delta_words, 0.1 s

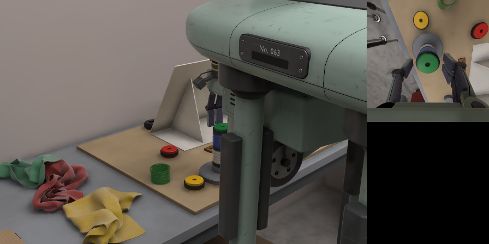R 98 450 1180, 0 100 0, -46 0 89, 69. Base. Camera 613, -1 35 94, 100 2 0

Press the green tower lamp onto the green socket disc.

R right 1 up 2 away 1 B500500500
